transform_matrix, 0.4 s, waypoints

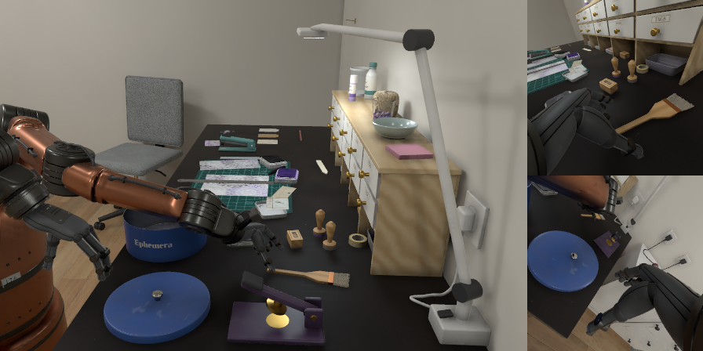R 600 89 904, 0 0 -100, 73 68 0, 81, tips 13 -10 103, 18 89 104, 3 90 105, -11 90 102. L 659 480 790, 54 34 -77, 56 -83 3, 58, tips 13 9 104, 13 -88 104, 5 -36 62, -9 -34 56. Camera 1243 -95 1291, -69 63 -35, 67 74 1
right matrix: -0.683 0.731 0.000 0.600 0.731 0.683 -0.001 0.089 -0.001 -0.001 -1.000 0.904; gripper: 0.081; thumb: 0.013 -0.010 0.103; index: 0.018 0.089 0.104; middle: 0.003 0.090 0.105; ring: -0.011 0.090 0.102
left matrix: 0.625 0.564 0.540 0.659 0.450 -0.826 0.341 0.480 0.637 0.030 -0.770 0.790; gripper: 0.058; thumb: 0.013 0.009 0.104; index: 0.013 -0.088 0.104; middle: 0.005 -0.036 0.062; ring: -0.009 -0.034 0.056

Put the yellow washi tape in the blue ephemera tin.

right matrix: -0.683 0.731 0.000 0.600 0.731 0.683 -0.002 0.089 -0.001 -0.001 -1.000 0.904
left matrix: 0.704 0.512 0.493 0.659 0.427 -0.859 0.283 0.479 0.568 0.012 -0.823 0.781; gripper: 0.028; thumb: 0.013 -0.011 0.091; index: 0.013 -0.065 0.091
